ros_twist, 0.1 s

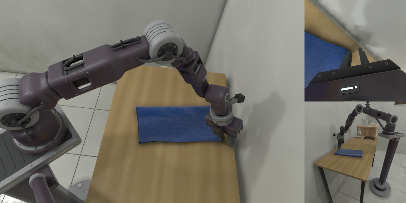R 603 -307 788, 20 -33 -92, 14 -92 36, 27. Camera 171 -367 1502, 38 42 -83, 78 -63 3

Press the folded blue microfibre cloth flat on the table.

twist: {linear: {x: 0.000, y: -0.002, z: -0.007}, angular: {x: 0.00, y: 0.00, z: 0.00}}
gripper: {position: 0.027}
